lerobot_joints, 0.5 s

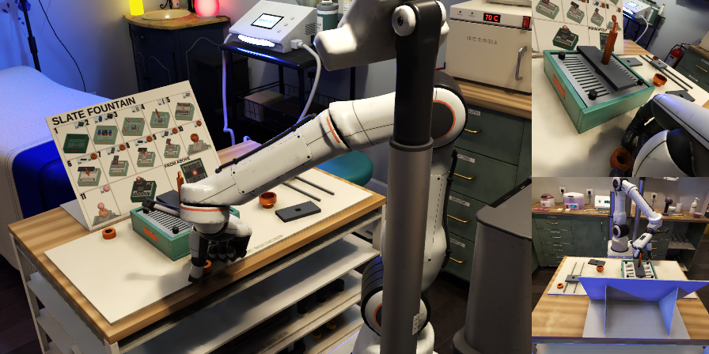R joints -38 -12 133 -65 71 107, 460 136 7, 21 13 -97, 50 -86 -1, 20, tips 24 38 154, 24 97 156, 9 62 105, -14 57 94, -31 56 85. Torso joints 350. Base. Camera -448 727 740, 68 -59 -43, -67 -74 -5
{"j1.pos": -38.4, "j2.pos": -12.2, "j3.pos": 133.3, "j4.pos": -65.0, "j5.pos": 71.2, "j6.pos": 107.0, "grip.pos": 15, "thumb_x.pos": 23.9, "thumb_y.pos": 37.5, "thumb_z.pos": 154.5, "index_x.pos": 23.8, "index_y.pos": 96.7, "index_z.pos": 156.0, "middle_x.pos": 8.8, "middle_y.pos": 61.6, "middle_z.pos": 105.2, "ring_x.pos": -13.9, "ring_y.pos": 57.2, "ring_z.pos": 93.9, "little_x.pos": -30.6, "little_y.pos": 55.9, "little_z.pos": 85.0, "t1.pos": 350.0, "forward.pos": 0.0, "left.pos": 0.0, "turn_left.pos": 0.0}

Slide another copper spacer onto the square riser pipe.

{"j1.pos": -38.3, "j2.pos": -12.0, "j3.pos": 133.2, "j4.pos": -65.0, "j5.pos": 71.0, "j6.pos": 107.1, "grip.pos": 9, "thumb_x.pos": 23.9, "thumb_y.pos": 42.5, "thumb_z.pos": 154.4, "index_x.pos": 24.3, "index_y.pos": 88.8, "index_z.pos": 156.1, "middle_x.pos": 8.8, "middle_y.pos": 61.7, "middle_z.pos": 105.3, "ring_x.pos": -13.9, "ring_y.pos": 57.2, "ring_z.pos": 94.0, "little_x.pos": -30.3, "little_y.pos": 55.9, "little_z.pos": 85.1, "t1.pos": 349.9, "forward.pos": 0.0, "left.pos": 0.0, "turn_left.pos": 0.0}
